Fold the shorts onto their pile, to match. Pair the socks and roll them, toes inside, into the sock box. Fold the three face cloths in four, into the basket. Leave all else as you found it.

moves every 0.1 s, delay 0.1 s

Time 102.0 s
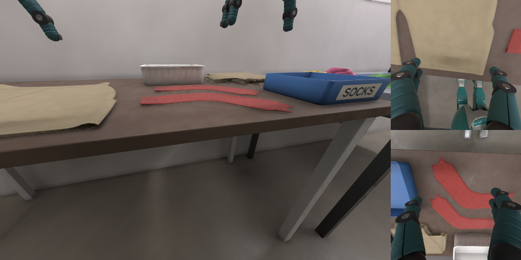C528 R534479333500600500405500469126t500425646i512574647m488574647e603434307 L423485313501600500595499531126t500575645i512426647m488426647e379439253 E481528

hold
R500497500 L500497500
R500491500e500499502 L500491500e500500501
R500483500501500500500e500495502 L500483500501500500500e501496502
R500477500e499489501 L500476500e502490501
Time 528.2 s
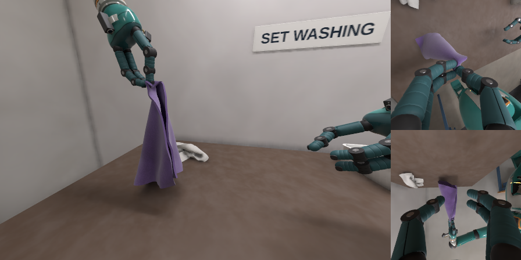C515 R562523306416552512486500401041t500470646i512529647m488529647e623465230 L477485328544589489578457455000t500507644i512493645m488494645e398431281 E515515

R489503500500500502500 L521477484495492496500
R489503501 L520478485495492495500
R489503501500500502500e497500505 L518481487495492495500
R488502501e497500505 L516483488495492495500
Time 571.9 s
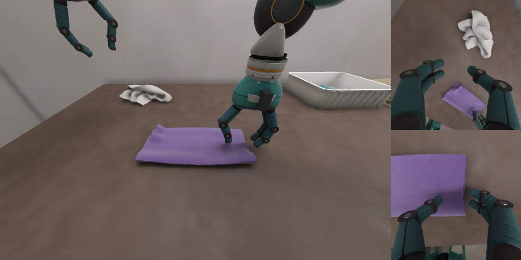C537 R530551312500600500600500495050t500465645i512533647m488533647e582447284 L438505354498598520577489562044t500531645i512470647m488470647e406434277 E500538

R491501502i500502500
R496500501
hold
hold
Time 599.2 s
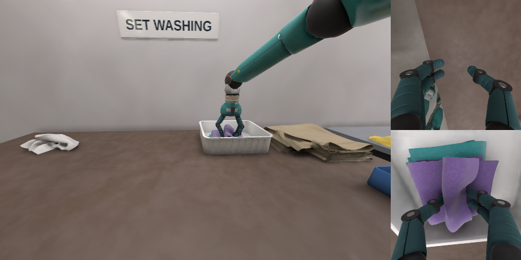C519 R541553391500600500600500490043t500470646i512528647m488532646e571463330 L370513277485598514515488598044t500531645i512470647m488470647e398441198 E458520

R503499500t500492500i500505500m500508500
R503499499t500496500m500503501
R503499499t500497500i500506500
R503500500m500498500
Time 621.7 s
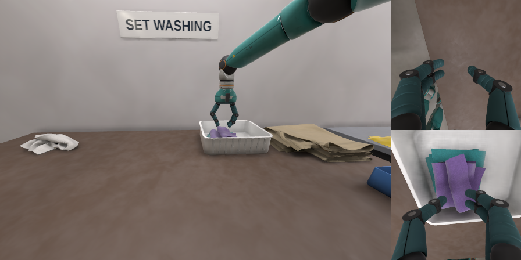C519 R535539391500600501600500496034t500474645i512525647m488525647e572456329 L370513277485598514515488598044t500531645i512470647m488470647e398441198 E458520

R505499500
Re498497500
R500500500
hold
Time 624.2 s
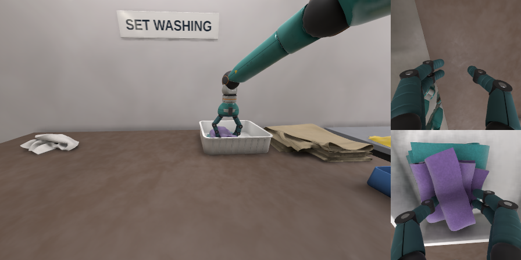C519 R538553390500600500600500496054t500465645i512536646m488536646e570463330 L370513277485598514515488598044t500531645i512470647m488470647e398441198 E458520

Ri500491499m500491499
Rt500505500i500494500
Rt500500501i500499500m500499500
Rt500494502i500504501m500504501
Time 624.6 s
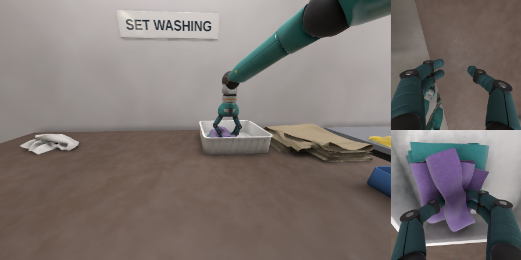C519 R538553390500600500600500496038t500473644i512528646m488528646e569463330 L370513277485598514515488598044t500531645i512470647m488470647e398441198 E458520

Rt500491502i500506501m500506501
Rt500491501i500506501
Rt500493500m500503500
Rt500495500
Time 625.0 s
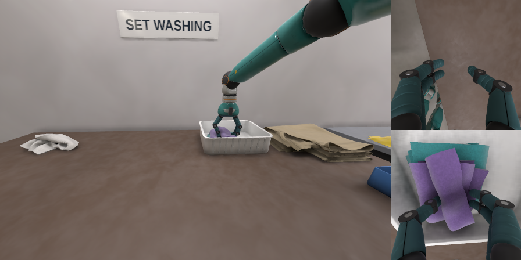C519 R538553390500600500600500496052t500464645i512534647m488534646e569463330 L370513277485598514515488598044t500531645i512470647m488470647e398441198 E458520

Rm500501500
Rt500502500i500498500m500498500
Rt500505500i500496500m500496500
Rt500511499i500492499m500492499
Rt500515497i500489498m500489498
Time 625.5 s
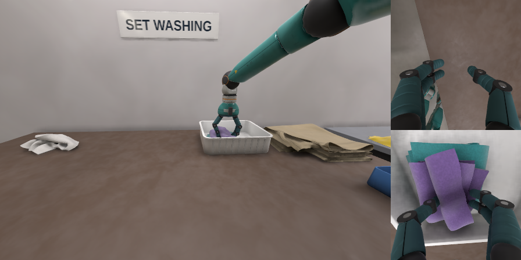C519 R538553390500600500600500496047t500467645i512532647m488531646e569463330 L370513277485598514515488598044t500531645i512470647m488470647e398441198 E458520

Rt500514497i500489498m500489498
Ri500491499m500491499
Rt500504500
Rt500501501
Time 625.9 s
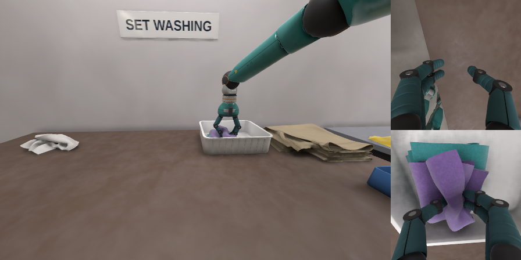C519 R538553390500600500600500496024t500480643i512521645m488521645e569463330 L370513277485598514515488598044t500531645i512470647m488470647e398441198 E458520

hold
Rt500499501i500499501m500499501
Rt500500501m500499501
Rt500505499i500495499m500495500
Rt500510497i500492498m500491498
Rt500510497i500491498m500491498
Rt500509497i500492498m500492498
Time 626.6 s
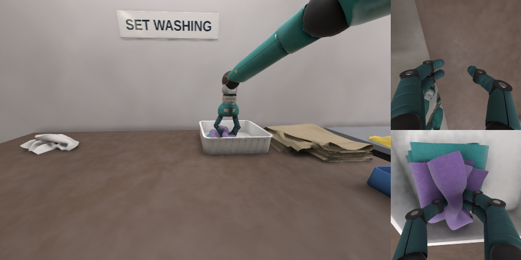C519 R538553390500600500600500496016t500484643i512517645m488517645e569463330 L370513277485598514515488598044t500531645i512470647m488470647e398441198 E458520

Ri500493498m500493498
Rt500506498i500494498m500493498
Rt500506499
Rm500493498
Ri500494499
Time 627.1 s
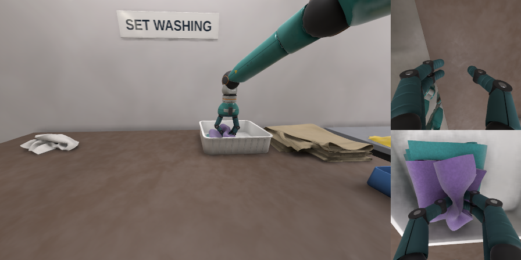C519 R538553390500600500600500496009t500488643i512514645m488515645e569463330 L370513277485598514515488598044t500531645i512470647m488470647e398441198 E458520

Rm500492498
hold
Rt500506498i500493498m500491498
Rm500491497
Rt500507497i500493497
Ri500493497m500491497
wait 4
R498497500
R495493500
R492487501t500507498
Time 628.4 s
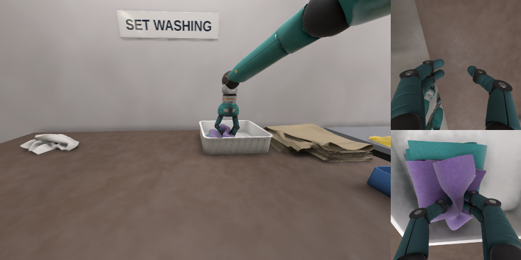C519 R537552390500600500600500496008t500488643i512512645m488514646e569462330 L370513277485598514515489598044t500531645i512470647m488470647e398441198 E458520

R489482501
R488478500
R488476500i500493498m500491497
R491475501t500508497
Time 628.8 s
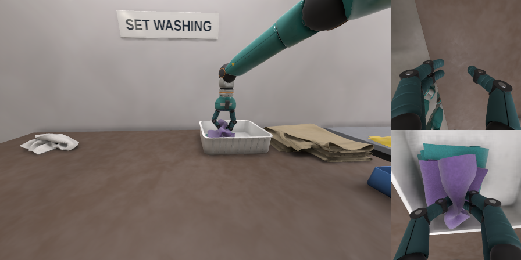C519 R532544390500600501600500496008t500488643i512512645m488514646e568458330 L370513277485598514515489598044t500531645i512470647m488470647e398441198 E458520

R494476501
R499476501i500492497
R503476500
R506476501
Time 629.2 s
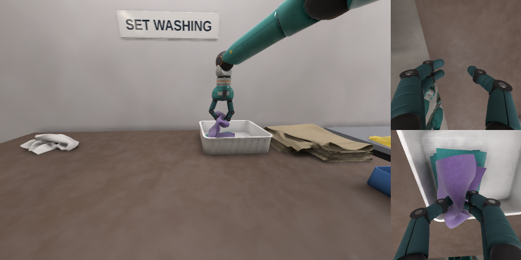C519 R531533391500600501600500496007t500488643i512512646m488514646e569454329 L370513277485598514515489598044t500531645i512470647m488470647e398441198 E458520

R509476501
R511475501e507486496
R511475501
R510475502
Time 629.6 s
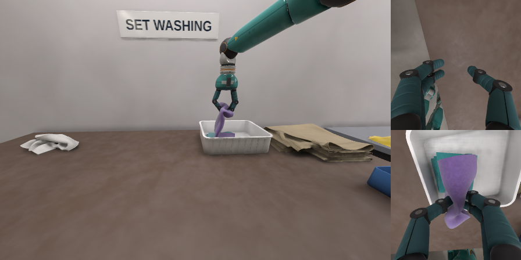C519 R535523391500600501600500496007t500488643i512512646m488514646e572448327 L370513277485598514515489598044t500531645i512470647m488470647e398441198 E458520

R509475502
R507475501499499500500
R506474500499497500500
R506473500500497499500
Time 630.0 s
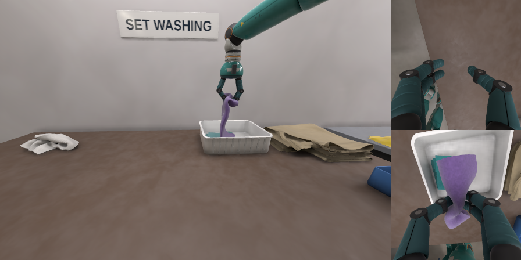C519 R538512392500600500600500497007t500488643i512512646m488514646e574445326 L370512277485598514515488598044t500531645i512470647m488470647e398441198 E458520

R506473500500497499500
R505474499500498500500
R504477499500498500500
R503483499500497500500
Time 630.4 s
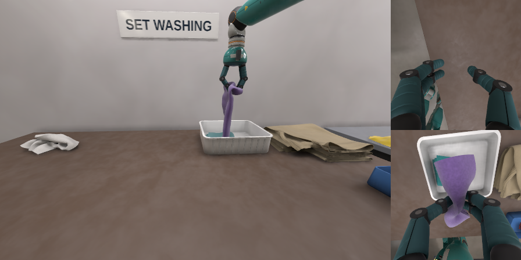C519 R541500391500600500600500500007t500488643i512512646m488513646e575441325 L370512277485598514515488598044t500531645i512470647m488470647e398441198 E458520

R502489499500497500500
hold
hold
hold
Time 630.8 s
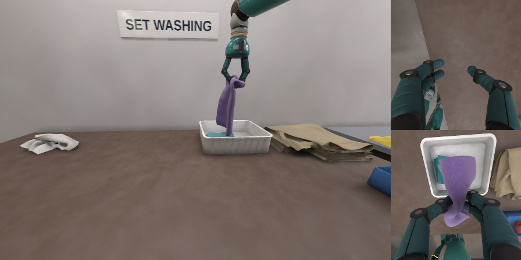C519 R542496391500600500600500503007t500488643i512512646m488513646e575440324 L370513277485598514515489598044t500531645i512470647m488470647e398441198 E458520

hold
hold
hold
hold
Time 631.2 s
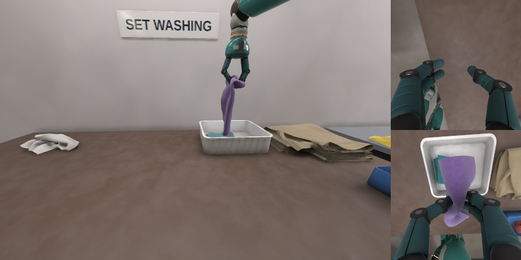C519 R542496391500600500600500503007t500488643i512512646m488513646e575440324 L370512277485598514515489598044t500531645i512470647m488470647e398441198 E458520

hold
hold
hold
hold
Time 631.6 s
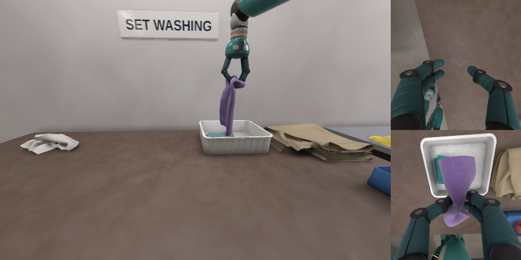C519 R542496391500600500600500503007t500488643i512512646m488513646e575440324 L370512277485598514515488598044t500531645i512470647m488470647e398441198 E458520

hold
hold
hold
hold
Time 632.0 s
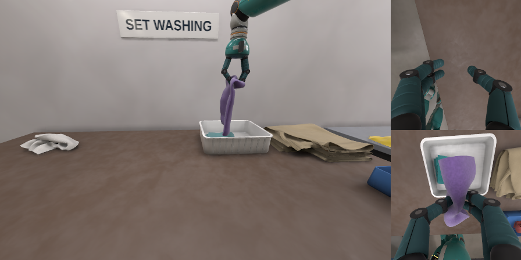C519 R541496391500600500600500503007t500488643i512512646m488513646e575440324 L370512277485598514515488598044t500531645i512470647m488470647e398441198 E458520

hold
R499495498
R498490495
R497485490
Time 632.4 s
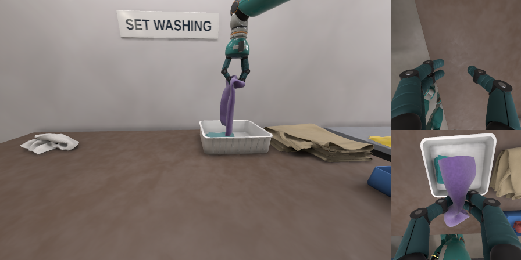C519 R541495390500600500600500503007t500488643i512512646m488513646e576439324 L370513277485598514515489598044t500531645i512470647m488470647e398441198 E458520

R496483487
R494484484
R492488482
R489494480e509491493
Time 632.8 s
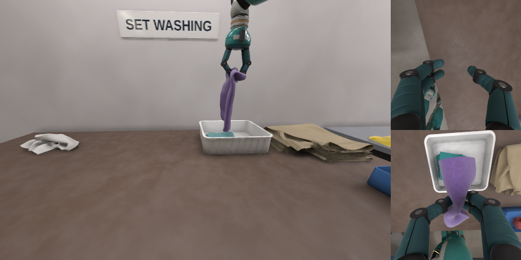C519 R539489384500600500600500503007t500488643i512512646m488513646e580436321 L370512277485598514515488598044t500531645i512470647m488470647e398441198 E458520

R485498477
R481500473
R476500470
R472501466
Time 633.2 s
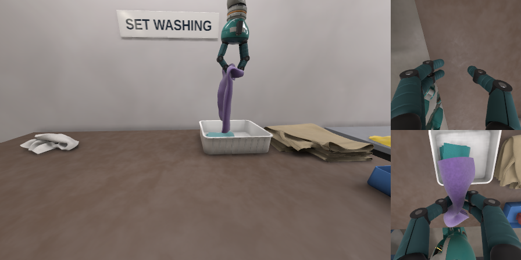C519 R532487374500600500600500503007t500488643i512512646m488513646e583433319 L370512277485598514515489598044t500531645i512470647m488470647e398440198 E458520

R470502464
R469502464
R469502464e491492499
R471503466e489491499
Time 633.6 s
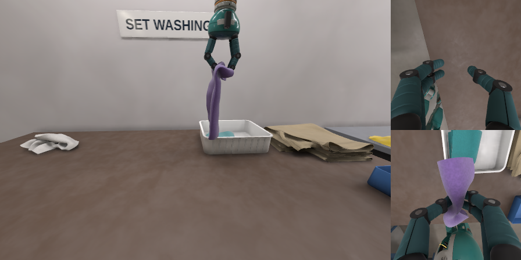C519 R519488359500600500600500503007t500488643i512512646m488513646e581431319 L370512277485598514515489598044t500531645i512470647m488470647e398441198 E458520

R474503468
R475508469
R476510470
R476515470
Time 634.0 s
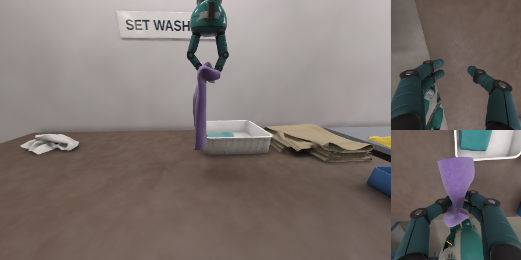C519 R507491345500600500600500503007t500488643i512512646m488513646e576429319 L370513277485598514515489598044t500531645i512470647m488470647e398441198 E458520

R477519470
R478523473e483499503
R481525476e482500503
R486524482e485501503
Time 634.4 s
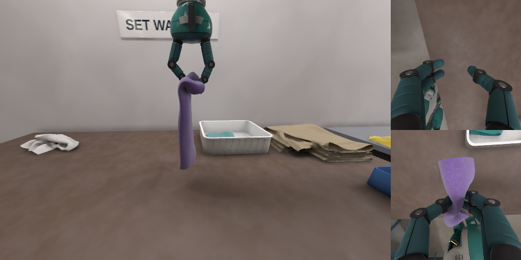C519 R497500333500600500600500503007t500488643i512512646m488513646e568429320 L370513277485598514515489598044t500531645i512470647m488470647e398441199 E458520

R491523488
R498523494
R504521498
R509521500
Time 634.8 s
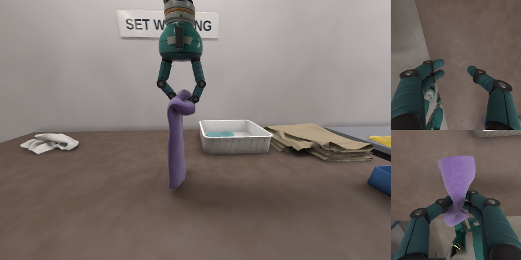C519 R494510328500600500600500503007t500488643i512512646m488513646e566431322 L370512277485598514515488598044t500531645i512470647m488470647e398440198 E458520

R511522500
R514522501
R517522501
R521523501
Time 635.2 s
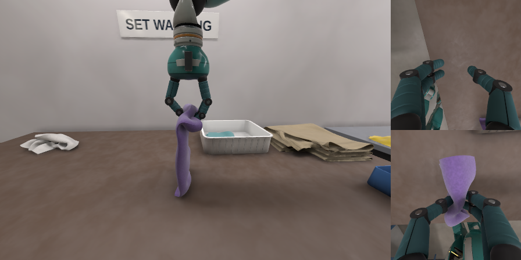C519 R499519329500600500600500503007t500488643i512512646m488513646e570435323 L370512277485598514515488598044t500531645i512470647m488470647e398441198 E458520

R524524501e517507500
R525524501e517507499
R526524501e518509499
R527525501e519510499
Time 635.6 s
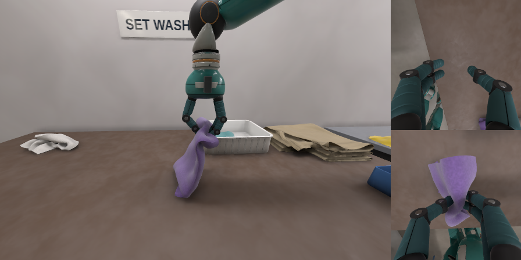C519 R510530329500600500600500503007t500488643i512512646m488513646e577438323 L370512277485598514515488598044t500531645i512470647m488470647e398441198 E458520

R529527501e519512499
R529527501e520511498
R529526501
R529525501
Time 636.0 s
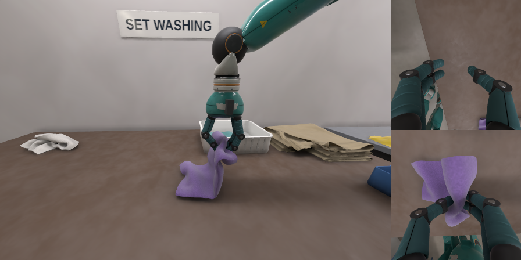C519 R522542329500600500600500503007t500488643i512512646m488513646e586443322 L370512277485598514515489598044t500531645i512470647m488470647e398441198 E458520

R528523501e520515496
R526522501e518512496
R524520502
R522518501
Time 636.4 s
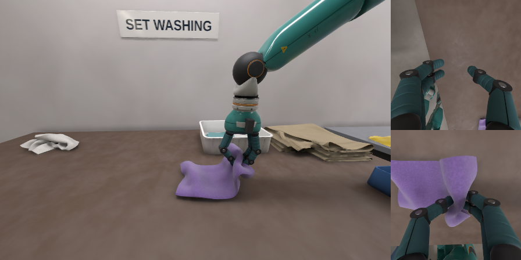C519 R534552330500600500600500504007t500488643i512512646m488513646e593448320 L370512277485598514515488598044t500531645i512470647m488470647e398441198 E458520

R520515501e515509495
R513510501
hold
hold
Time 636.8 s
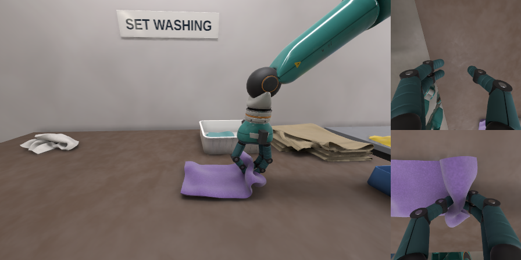C519 R541557330500600500600500504007t500488643i512512646m488513646e597450319 L370512277485598514515489598044t500531645i512470647m488470647e398440198 E458520

hold
hold
R507505500
R513510500
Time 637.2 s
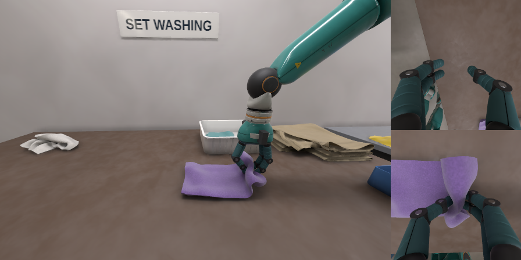C519 R541557330500600500600500504007t500488643i512512646m488513646e597450319 L370512277485598514515488598044t500531645i512470647m488470647e398440198 E458520

R515511501
R514509501
R511506500
R507504500
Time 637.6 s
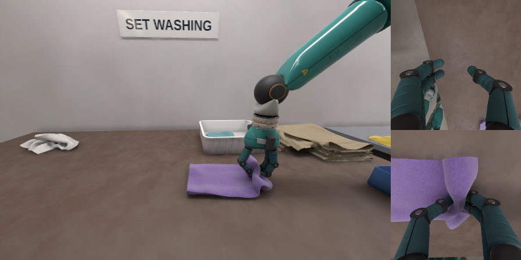C519 R547561330500600500600500504007t500488643i512512646m488513646e600451317 L370512277485598514515488598044t500531645i512470647m488470647e398440198 E458520

R504503500t500505498i500495498m500493497
Rt500498501i500501500m500499499
R503502500t500494502i500505500m500503500
R504502500t500491503i500507501m500505500
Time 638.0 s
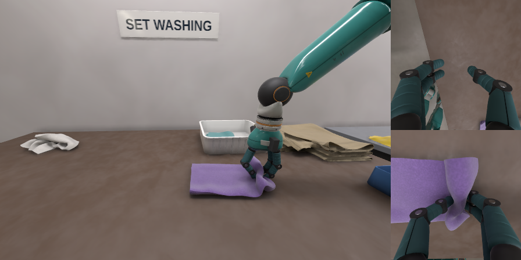C519 R548562331500600500600500504010t500487643i512514646m488515647e601451317 L370512277485598514515488598044t500531645i512470647m488470647e398441198 E458520

R503501500t500490503i500507500m500506500
R503501500t500490502i500506500m500506500
R503501500t500490501
R503501500t500490501i500503500m500503500
